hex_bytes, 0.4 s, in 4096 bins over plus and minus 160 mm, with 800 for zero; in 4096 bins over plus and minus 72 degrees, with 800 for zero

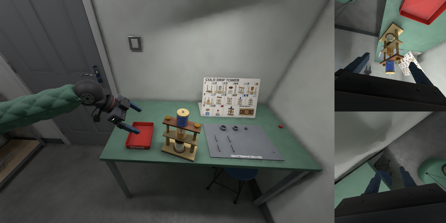R 785 573 248, 4 100 -2, -40 0 -92, 52. L -128 381 405, 64 75 17, -8 -16 98, 110. Base. Camera 686, 0 64 77, 100 0 0

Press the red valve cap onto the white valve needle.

6058697F28008008008797F67FE8068008008000097FF7FE7FF
